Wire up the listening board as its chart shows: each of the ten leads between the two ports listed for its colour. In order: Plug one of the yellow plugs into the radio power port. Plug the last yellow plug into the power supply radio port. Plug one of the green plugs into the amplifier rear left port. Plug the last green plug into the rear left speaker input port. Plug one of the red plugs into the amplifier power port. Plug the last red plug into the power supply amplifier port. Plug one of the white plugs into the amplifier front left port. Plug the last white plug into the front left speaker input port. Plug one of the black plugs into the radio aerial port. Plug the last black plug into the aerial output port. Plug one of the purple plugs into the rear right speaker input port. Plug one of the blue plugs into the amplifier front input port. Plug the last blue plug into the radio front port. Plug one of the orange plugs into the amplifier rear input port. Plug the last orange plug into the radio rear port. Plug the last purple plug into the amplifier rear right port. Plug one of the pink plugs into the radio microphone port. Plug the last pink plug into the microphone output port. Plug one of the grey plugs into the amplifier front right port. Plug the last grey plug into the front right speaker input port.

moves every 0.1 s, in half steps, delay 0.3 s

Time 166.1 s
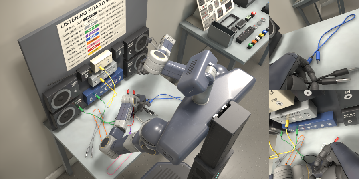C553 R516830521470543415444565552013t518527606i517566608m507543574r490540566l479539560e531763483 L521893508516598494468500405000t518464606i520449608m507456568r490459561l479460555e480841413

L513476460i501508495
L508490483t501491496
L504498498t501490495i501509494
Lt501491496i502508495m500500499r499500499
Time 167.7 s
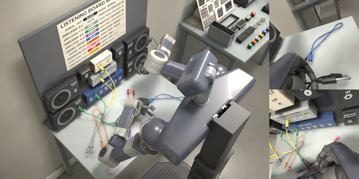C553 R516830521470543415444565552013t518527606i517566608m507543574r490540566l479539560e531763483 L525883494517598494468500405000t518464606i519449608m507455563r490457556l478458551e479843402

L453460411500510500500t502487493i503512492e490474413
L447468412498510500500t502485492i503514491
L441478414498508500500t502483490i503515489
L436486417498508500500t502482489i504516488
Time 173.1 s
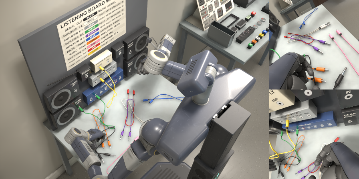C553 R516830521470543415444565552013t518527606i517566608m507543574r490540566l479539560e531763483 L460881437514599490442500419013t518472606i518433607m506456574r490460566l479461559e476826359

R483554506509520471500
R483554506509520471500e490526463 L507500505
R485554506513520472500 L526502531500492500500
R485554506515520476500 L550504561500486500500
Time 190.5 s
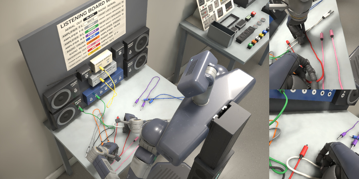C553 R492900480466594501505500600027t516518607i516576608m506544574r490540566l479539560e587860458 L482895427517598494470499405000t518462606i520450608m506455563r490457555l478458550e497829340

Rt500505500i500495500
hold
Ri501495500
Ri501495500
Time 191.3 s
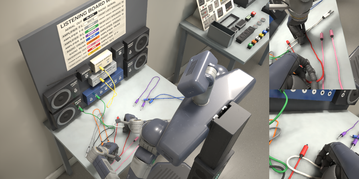C553 R492901480466594501505500600018t517522606i517568608m506544574r490540566l479539560e587860458 L482895427517598494470499405000t518462606i520450608m506455563r490457555l478458550e497829340

Rt499497500i500495500
Ri500495500
Ri500495500
Ri501495500
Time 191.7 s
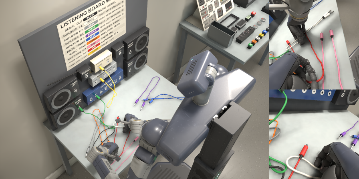C553 R492901480466594501505500600018t517520606i518563608m506544574r490540566l479539560e587860458 L482895427517598494470499405000t518462606i520450608m506455563r490457555l478458550e497829340

Ri501495500
Ri501495500
Ri501495499
Ri501495499
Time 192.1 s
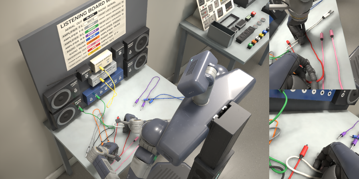C553 R492901480466594501505500600016t517520606i519557608m506544574r490540566l479539560e587860458 L482895427517598494470499405000t518462606i520450608m506455563r490457555l478458550e497829340

Ri500495499
Ri500496499
Rt500503500
Rt501511498i502492495m500500497r500500498l500500498
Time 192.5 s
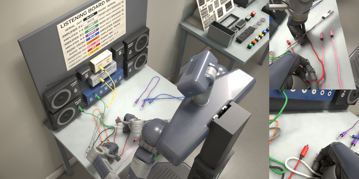C553 R492901480466594501505500600013t517520606i520551608m506544574r490540566l479539560e587860458 L482895427517598494470499405000t518462606i520450608m506455563r490457555l478458550e497829340

Rt501517495i503487490r500500497l500500497
Rt502519494i504486489m500500497r500500497
Rt501513496i502491494m500500497r500500497l501501497
Rt502513495i502490493m500500497r500500497
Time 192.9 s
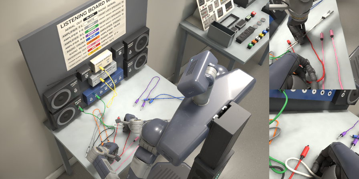C553 R492901480466594501505500600001t517528605i521544604m506544572r490540564l479539558e587860458 L482895427517598494470499405000t518462606i520450608m506455563r490457555l478458550e497829340

Rt502511494i502490492m500500497r500500497l501501498
Rt503512492i503488490m500500497r500500497l500500498
Rt503514490i503486488m500500497l500500498
Rt503515490m500500497r500501497l500500498
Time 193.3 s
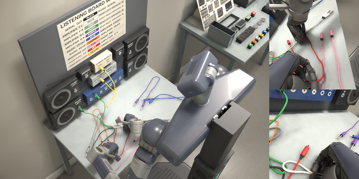C553 R492900480466594501505500600000t516533607i520546606m507544569r490540561l479540555e587860458 L482895427517598494470499405000t518462606i520450608m506455563r490457555l478458550e497829340

Rm500500497l500501498
Rm500501498
Rm500501498r499501499
Rl500501499
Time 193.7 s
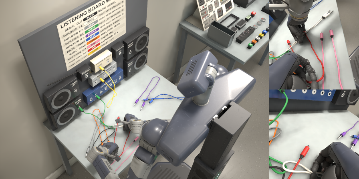C553 R492900480466594501505500600000t516534607i520547606m507544565r490541558l479540552e587860458 L482895427517598494470499405000t518462606i520450608m506455563r490457555l478458550e497829340

Rr499501499
Rr500502499
R503500510
R505500522500500504500
R507498537501500506500
R508494553501502508500
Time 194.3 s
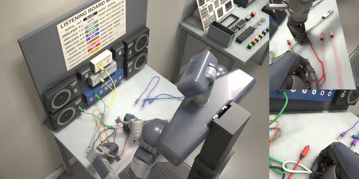C553 R492900480466594501505500600000t516534607i520547606m507545563r490543556l478542551e587860458 L482895427517598494470499405000t518462606i520450608m506455563r490457555l478458550e497829340

R509494559501502510500t503513491i503487489
R508494553501500510500t502508494i502490493
R507494537501500508500t502505496i501493495
R504496518
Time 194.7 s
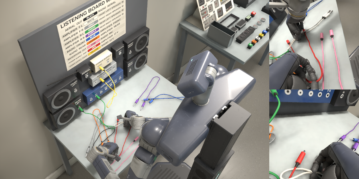C553 R493900488463593502505500600000t516534607i520547606m507545563r490543556l478542551e589860461 L482895427517598494470499405000t518462606i520449608m506455563r490457555l478458550e497829340

R502498504
hold
hold
hold
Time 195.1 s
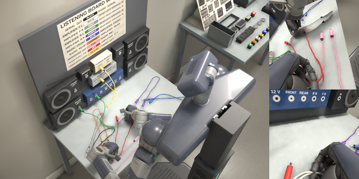C553 R494899496458591502505500600000t516534607i520548607m507545563r490543556l478542551e592861463 L482895427517598494470499405000t518462606i520449608m506455563r490457555l478458550e497829340

hold
R500500500
hold
hold
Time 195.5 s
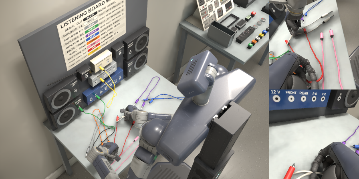C553 R493899496458591502505500600000t516534607i520548607m507545563r490543556l478542551e592861463 L482895427517598494470499405000t518462606i520449608m506455563r490457555l478458550e497829340

R502498500
hold
R502498500498500500500
R496494502486500504500
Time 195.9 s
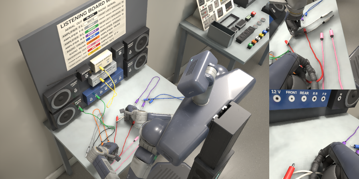C553 R493899496458591502505500600000t516534607i520548607m507545563r490543556l478542551e592861463 L482895427517598494470499405000t518462606i520449608m506455563r490457555l478458550e497829340

R493492507475500509500
R493490511469500510500
R495490513469502510500
R496490517471502510500
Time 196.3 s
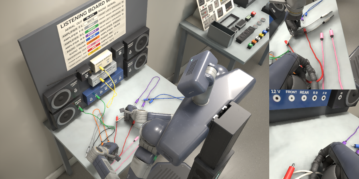C553 R492898496456590496505507600000t516534607i520548607m507545563r490543556l478542551e591861463 L482895427517598494470499405000t518462606i520449608m506455563r490457555l478458550e497829340

R498492520473500509500
R502490532483500506500
R503488544
R503490542
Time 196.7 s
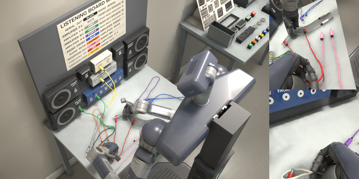C553 R491897498451585479505527596000t516534607i520548607m507545563r490543556l478542551e590861463 L482895427517598494470499405000t518462606i520449608m506455563r490457555l478458550e497829340

R506494534
R504496520
hold
hold
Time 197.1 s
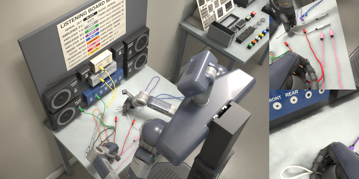C553 R490895506449581472505535594000t516534607i520548607m507545563r490543556l478542551e587860463 L482895427517598494470499405000t518462606i520449608m506455563r490457555l478458550e497829340

hold
hold
R504502500513498492500 L514506498e493488495
R504506502528498485500 L524516497e491482491
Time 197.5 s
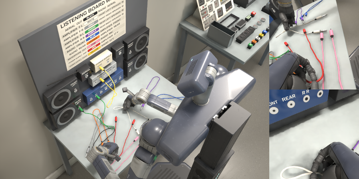C553 R491894508449581473505534594000t516534607i520548607m507545563r490543556l478542551e586860463 L482895427517598494470499405000t518462606i520449608m506455563r490457555l478458550e497829340

R504506502532498482500 L522520497e496490497
R506506501532498482500 L516518500
R506508501530498484500 L510510501
R506512503525498487500
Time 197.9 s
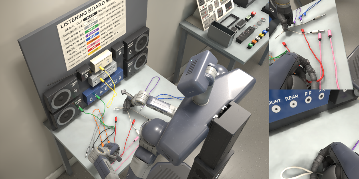C553 R491896509455588483506521598000t516534607i520548607m507545563r490543556l478542551e585860463 L485897427517598494469499405000t518462606i520449608m506455563r490457555l478458550e496826339

R507518505513498492500
R506520503
R506512503
L502500500
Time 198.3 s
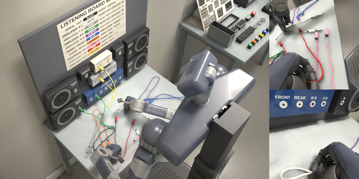C553 R493898510466594501505501600000t516534607i520548607m507545563r490543556l478542551e585860463 L486899427517598494470499405000t518462606i520449608m506455563r490457555l478458550e497827339

hold
hold
hold
Rt502505495i501492494
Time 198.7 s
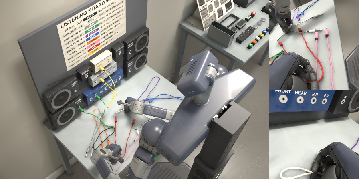C553 R493900511466594501505500600000t516534607i520548607m507545563r490543556l478542551e586860463 L486899427517598494470499405000t518462606i520449608m506455563r490457555l478458550e497827339

Rt502504496i501494496m500500501r500499501l500500501 Lt500493496i500506495m500500501r500500501l500500501
Rt502500498i499504499m500499505r500498503l501498504 Lt500500499i499498498m500501505r500500503l501502502
R502500500t501495500i498514501m500499507r500499505l501498506 Lt500507501i498488500m500502508r500502507l501503505
Rt501493501i498516501m500499509r500499505l501498507 Lt500510501i498485500m500501509r500503508l501502507
Ri498515502 Lt500510501i499487501r500502506l500501506
Rt500497500i499507500m499500504r500500502l500499503 Lt499505500i499495500r500501503
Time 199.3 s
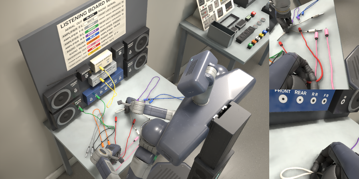C553 R493900511466594501505500600000t516534606i520550606m507544566r490542558l479541553e586860463 L486900427517598494470499405000t518463605i519447607m506456566r490457558l478460552e497827339

Rr500500502 Lt500501500m500500502r500500502
Rr500500502 Lm500500501
Rr500500502
Ri500499501
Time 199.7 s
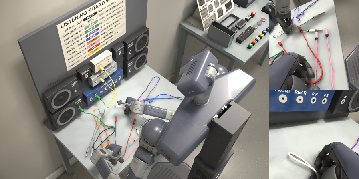C553 R493900511466594501505500600012t517528607i517567608m506543573r490541562l479539559e586860463 L486900427517598494470499405013t517473607i518433608m506456573r490460565l478461559e497827339

Rt500501500r500499501
Rr500499501
R502490500 L502490500e492490497
R502476500 L502476500e479472492
R505458495 L502460500e475462491
R511442491 L502446500e482464488
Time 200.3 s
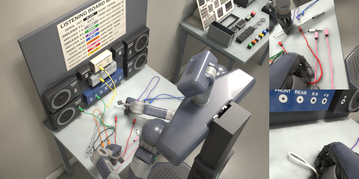C553 R493900511466594501505500600012t517528607i517566608m506543574r490540566l479539560e586860463 L486899427517598494470499405012t518472607i517433608m506457574r490460566l478461559e496826339

R518432484 L502434500
R524424479 L504424500
R522440481 L504436502
R511472491 L502470500
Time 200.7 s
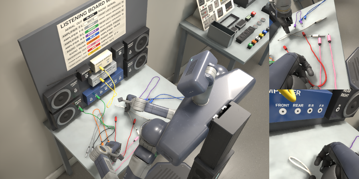C553 R494890509466594501505500600012t517528607i517566608m506543574r490540566l479539559e586860462 L486890427517598494470499405012t518472607i517433608m506457574r490460566l478461559e493820337

hold
hold
hold
L504498500
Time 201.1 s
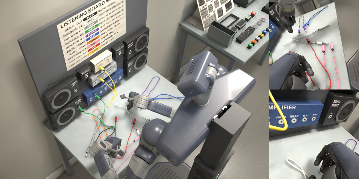C553 R497880506466594501505500600012t517528607i517566608m506543574r490540566l479539559e586860462 L486880427517598494470499405012t518472607i517433608m506457574r490460566l478461559e492815335

R504496500500498500500 L500496500500498498500
R504490502504484498500 L484488500501490488500
R502486502505470495500 L466482500500480480500
R500484500505464495500 L460478499499474476500
R500482502505464495500 L460478499499474474500
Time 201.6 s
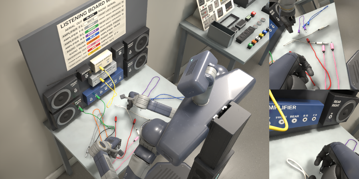C553 R498880506466594501504500600012t517528607i517566608m506543574r490540566l479539559e586860462 L486879427517598494470500405012t518472607i517433608m506457574r490460566l478461559e492815335

R502482502507464493500 L460478499499474474500
R502482500507464495500 L460478499499474474500e489496505
R502482500505462495500 L460478499499474474500e487496508
R504482500505462495500 L462478499499474474500e489498507
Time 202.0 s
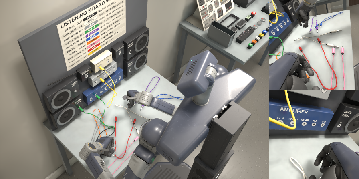C553 R497877506470595497479496598012t517528607i517566608m506543574r490540566l479539560e589861464 L478875426535594498487503401012t518472607i517433608m506457574r490460566l478461559e491816336

R504482500505464495500 L462478499501474474500e491500507
R504482498505464493500 L461478497501474474500
R502482496507464495500 L460478499499474474500
R503484496507464495500 L462478499499474474500
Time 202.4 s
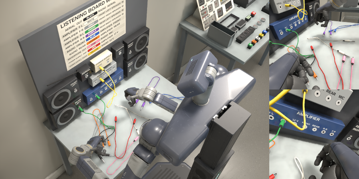C553 R498873506475597494453493588012t517528607i517566608m506543574r490540566l479539559e591861465 L469870427553585507508503400012t518472607i517433608m506457574r490460566l478461559e489815338

R505484495505462493500e485498496 L462478499499474474500
R505484493505462493500e479498496 L462478499499474474500
R503484492505464495500e482498500 L462476499499474476500
R505486491505464495500 L461478497499474474500
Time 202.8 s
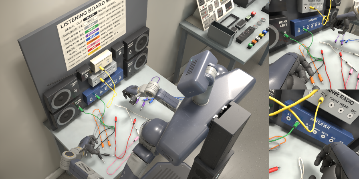C553 R498869505482598493428492569012t517528607i517566608m506543574r490540566l479539559e589861466 L459864426568571521530499405012t518472607i517433608m506457574r490460566l478461559e486815339

R507486491507464495500 L461478497499474474500
R507488489507464493500 L462476499501474474500
R505490487505464493500 L462476499501474474500
R504492485505462495500 L462478499499474474500e490490503
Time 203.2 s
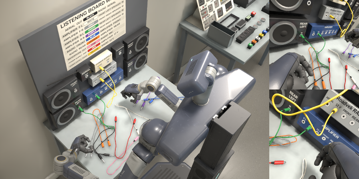C553 R499867504488599493413493549012t517528607i517566608m506543574r490540566l479539559e586860466 L452860426574558533545491411012t518472607i517433608m506457574r490460566l478461559e485815340

R506490485505462495500 L464478498499476476500e488486503
R509492487505464493500 L466478498499476478500
R506494485505464493500 L480486500500484486500
R506496485505464493500 L496494500
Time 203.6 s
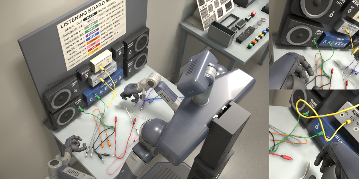C553 R500865501494600496403495522012t517528607i517566608m506543574r490540566l479539559e582859467 L443854427577543548559481422012t518472607i517433608m506457574r490460566l478461559e483814341

R506494485503464494500
R508496485501464494500
R508498485499462492500
R506498483499462490500
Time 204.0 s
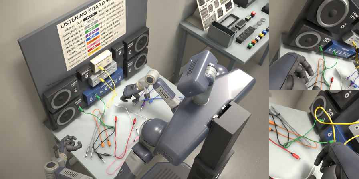C553 R501863498500600499400499494012t517528607i517566608m506543574r490540566l479539559e577858468 L437851427575534556565474429012t518472607i517433608m506457574r490460566l478461559e482813342

R506496483499464492500
R506498483499464492500
R508500485499464490500e470488506
R508500485499464492500
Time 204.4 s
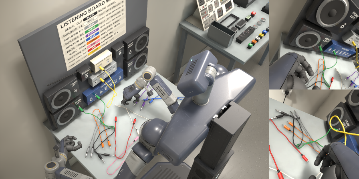C553 R502863495506600500406506466012t517528607i517566608m506543574r490540566l479539559e572856471 L437851427575534556565474429012t518472607i517433608m506457574r490460566l478461559e482813341

R506500485499468492500 L502498500
R505498487499470492500e486492522
R505498487499470494500e502496554
R507500487499468492500e515498577
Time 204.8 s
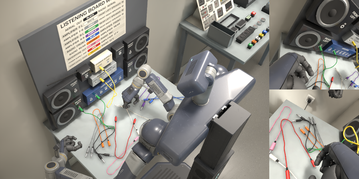C553 R503863491512599502419511442012t517528607i517566608m506543574r490540566l479539559e566854472 L437851427575534556565474429012t518472607i517433608m506457574r490460566l478461559e482813341

R508504485499466492500e513492579
R508504483499466492500e506486570
R508504483499464492500e499480561
R508504483499464492500e495476555
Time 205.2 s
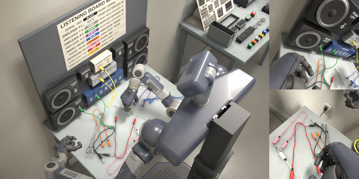C553 R504863488517598506436515424012t517528607i517566608m506543574r490540566l479539559e566852483 L437851427575534556565474429012t518472607i517433608m506457574r490460566l478461559e482813341

R508504483497464490500e492474547
R508506485497464490500e487474540
R508506485499464492500e484472536
R506508485499464492500e481472530
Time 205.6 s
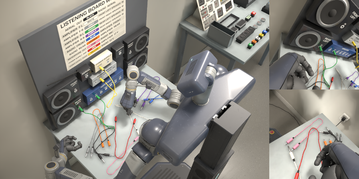C553 R506864485521597511460519410012t517528607i517566608m506543574r490540566l479539559e566848496 L437851427575534556565474429012t518472607i517433608m506457574r490460566l478461559e482813341

R507508487499464492500e479470527
R507510487499464492500e478470521
R507512487499464492500e476468517
R505512489499464492500e473468513
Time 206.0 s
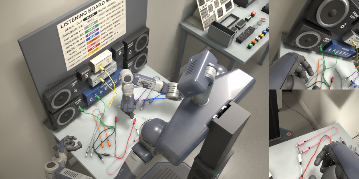C553 R507865482524596516488520403012t517528607i517566608m506543574r490540566l479539559e563843504 L437851427575534556565474429012t518472607i517433608m506457574r490460566l478461559e482813341

R505514491499464492500e473468511
R505514493497464490500e471468508
R505514493497464490500e470468504
R503516496499464492500e470468500
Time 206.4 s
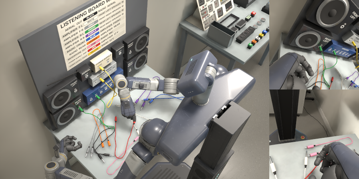C553 R508868479525594523516519403012t517528607i517566608m506543574r490540566l479539559e558836508 L437851427575534556565474429012t518472607i517433608m506457574r490460566l478461559e482813341

R504516498499464492500e469468496
R504514498499464492500e469468492
R504514498499464492500e469468490
R504516500499464492500e470470485
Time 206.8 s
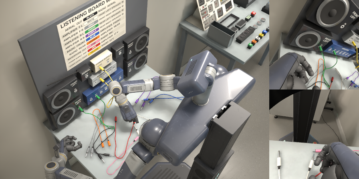C553 R508872478524593529544516411012t517528607i517566608m506543574r490540566l479539559e552829509 L437851427575534556565474429012t518472607i517433608m506457574r490460566l478461559e482813341

R502516500499464492500e470474481
R502516500499464492500e471474479
R504516498499464492500e473478477
R504516500499462492500e475480475
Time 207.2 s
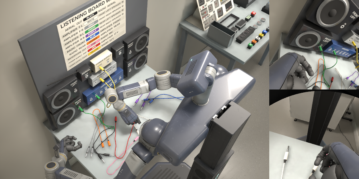C553 R508875478522591534567512427012t517528607i517566608m506543574r490540566l479539559e546823507 L437851427575534556565474429012t518472607i517433608m506457574r490460566l478461559e482813341

R504512500499468494500e481486478
R504504500500484496500e490492485
hold
hold
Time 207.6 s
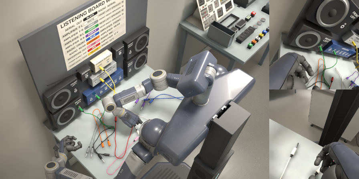C553 R508879478517590539586506449012t517528607i517566608m506543574r490540566l479539559e540818503 L437851427575534556565474429012t518472607i517433608m506457574r490460566l478461559e482813341

R502500500
hold
hold
R504506500500484498500
R506516499499470494500e483492478
